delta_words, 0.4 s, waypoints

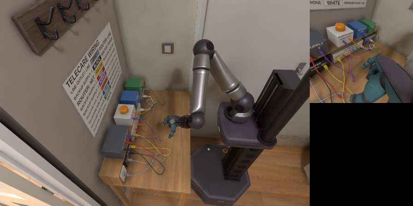R 17 815 546, -40 91 -13, -30 1 95, 49, tips 15 3 125, 15 91 126, 7 44 74, -10 40 66, -21 39 60. Base. Camera 1845, -5 73 68, 100 6 0

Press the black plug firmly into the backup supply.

done
